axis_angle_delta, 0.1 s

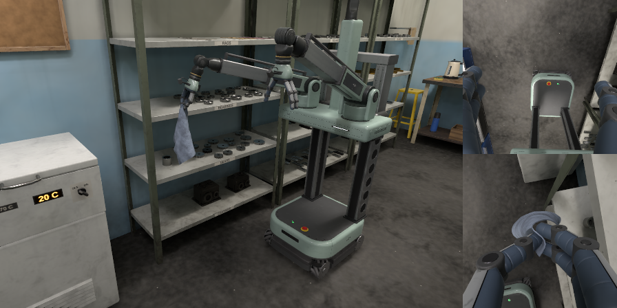R 774 -399 1042, 36 -12 -93, -15 -99 6, 0, tips 0 -5 146, 12 4 148, -12 4 147. L 684 170 1163, 0 0 -100, 0 -100 0, 126, tips 0 75 145, 12 -74 147, -12 -74 147. Camera 1621 976 1442, -60 -70 -38, -77 64 2

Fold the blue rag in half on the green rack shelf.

right position: 0.0 0.0 0.0; thumb: 0.0 1.4 -0.7; index: 0.0 -1.4 -0.6; middle: 0.0 -1.0 -0.5
left position: 0.0 0.0 0.0
